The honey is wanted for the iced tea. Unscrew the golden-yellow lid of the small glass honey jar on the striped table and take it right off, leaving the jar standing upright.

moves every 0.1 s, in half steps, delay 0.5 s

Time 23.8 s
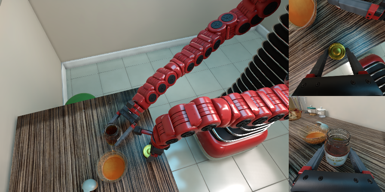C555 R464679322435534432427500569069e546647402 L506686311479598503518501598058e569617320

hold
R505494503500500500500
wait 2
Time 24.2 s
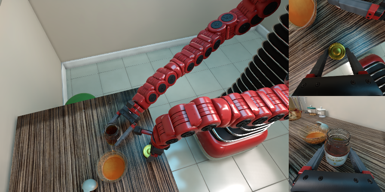C555 R465679322435534432427500569069e546647402 L506686311479598503518501598058e569617320

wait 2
L502496502
hold
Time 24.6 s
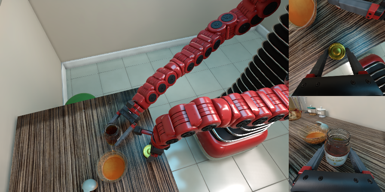C555 R465679322435534432427500569069e546647402 L506686311479598503518501598058e569617320

hold
hold
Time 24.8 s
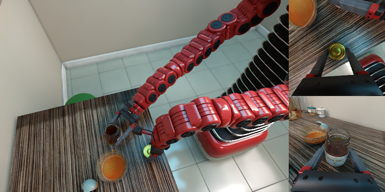C555 R465679322436535432427500569069e546647402 L506686311479598503518501598058e569617320

R505496503500500500511 L502498502500500500518
L502498502
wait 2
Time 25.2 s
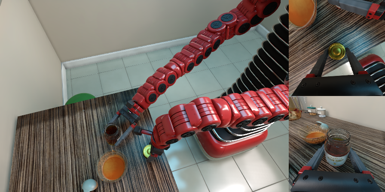C555 R465679322436535432427500569069e546647402 L506686311479598503518500598058e569617320

R507496505 L503494504
R516492512500500502500 L505488503
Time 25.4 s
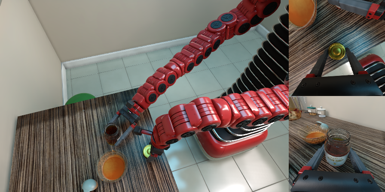C555 R464679322436535432427500569069e546647402 L506686311479598503518500598058e569617320

R530486524e528532524 L508474501
R547478542e554548535 L514454500
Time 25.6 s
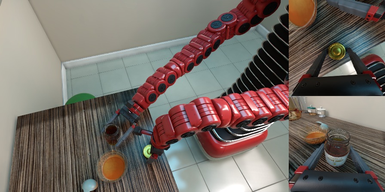C555 R464679322436535432427500569080e546647402 L506686311479598503518500598076e569617320

R559466556 L518434499
R565456569 L520418499
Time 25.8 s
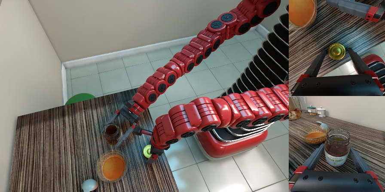C555 R464679323436535432427500569080e546647402 L506686311479598503518500598076e569617320

R566452577496500501500 L518410499
R565456583 L520410499
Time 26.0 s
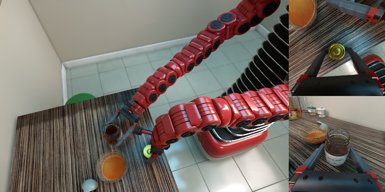C555 R466679324436535432427499569080e548649403 L507685311479598503518500598076e570616320

R562464580 L518414499
R554472567 L518428499
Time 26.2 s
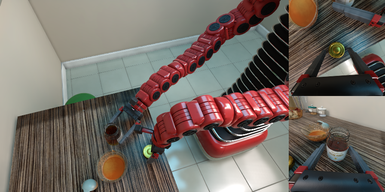C555 R470677327436535432427499569080e554654406 L508681311479598503518500598076e571615319

R544478550 L514446500502500498500
R527488530e525502494 L508464501e504444489
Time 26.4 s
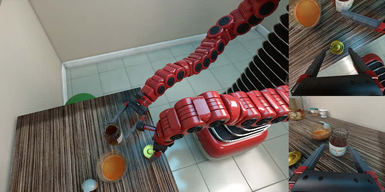C555 R476673333436534432427499568080e562658406 L509674310479598503518501598076e572612319

Re512504496
R507496503
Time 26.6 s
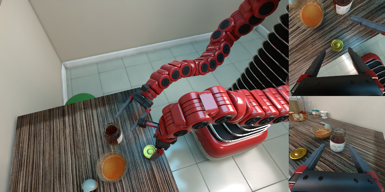C555 R481670339436534431427500568080e570660405 L511667310479598503518501598076e573609319

R502494502
hold
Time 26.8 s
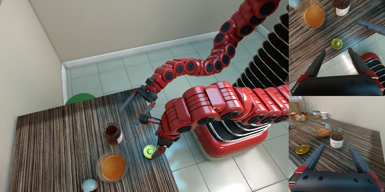C555 R485668344435534431427500569080e575661405 L512662310479598503518500598076e573607318

hold
hold
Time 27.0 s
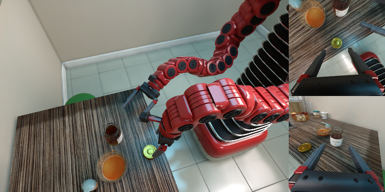C555 R486668346436534432427500569080e576661404 L512661310479598504518500598076e573605318

hold
R500496500
